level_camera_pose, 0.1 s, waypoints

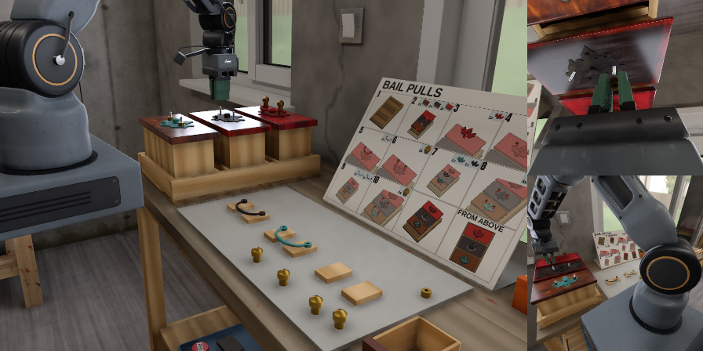R -113 174 1164, 0 100 0, -52 0 85, 13. Base. Camera 376, 0 32 95, 100 0 0
R472543541500600500448500585013 B500500500

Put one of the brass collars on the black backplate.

R472544541500600500448500585000
